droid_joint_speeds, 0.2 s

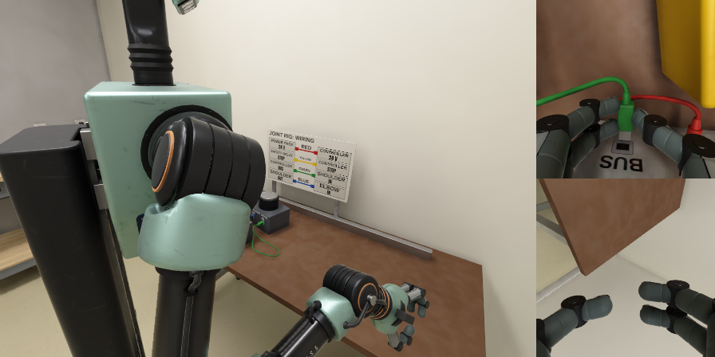R joints -22 16 130 -4 -57 2, 472 -308 237, 78 -14 -61, 62 26 74, 22, tips 0 -20 130, 12 19 131, -12 20 131. L joints 2 53 50 63 -69 -112, 339 662 59, 2 -5 -100, -22 97 -6, 9, tips 0 13 145, 12 -13 146, -12 -12 146. Torso joints 885. Base. Camera 0 -498 717, 45 81 -38, 88 -48 2

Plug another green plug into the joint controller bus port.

[0.01, 0.00, -0.01, 0.00, 0.00, 0.00, 0.82, 0.000, 0.000, 0.000, 0.000, 0.000, 0.000, 0.000, 0.000, 0.000, 0.08, -0.05, -0.01, -0.15, -0.03, -0.03, 1.00, 0.000, 0.000, 0.000, 0.000, 0.000, 0.000, 0.000, 0.000, 0.000, 0.000, 0.000, 0.000, 0.00]
